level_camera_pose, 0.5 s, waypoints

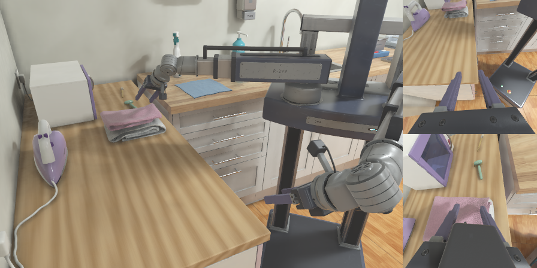R -238 458 1192, -51 72 47, 85 34 41, 50. L 172 436 531, -38 63 68, 88 0 48, 40. Camera 1472, 0 47 89, 100 0 0
R441614548449572547585534541050 L543609383462563568588500548040

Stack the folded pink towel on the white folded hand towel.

R404620526486581558590485542050
